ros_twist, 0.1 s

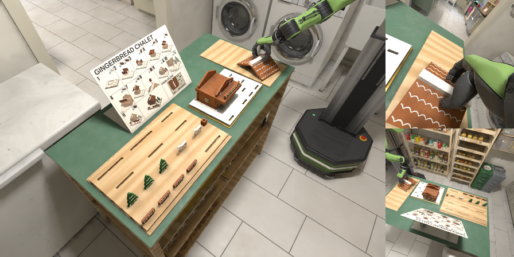R 440 -526 72, 0 0 -100, -22 -98 0, 47, tips 15 16 125, 24 78 125, 6 78 125, -10 40 66. Base. Camera 1500 -125 836, -48 -39 -78, -62 78 -1

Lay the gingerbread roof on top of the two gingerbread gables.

twist: {linear: {x: 0.000, y: 0.000, z: 0.000}, angular: {x: 0.00, y: 0.00, z: 0.00}}
gripper: {position: 0.037}
thumb: {thumb_x: 0.000, thumb_y: 0.030, thumb_z: 0.000}
index: {index_x: 0.000, index_y: -0.025, index_z: 0.000}
middle: {middle_x: 0.000, middle_y: -0.025, middle_z: 0.000}
ring: {ring_x: 0.000, ring_y: 0.000, ring_z: 0.000}
cmd_vel: {linear: {x: 0.000, y: 0.000}, angular: {z: 0.00}}
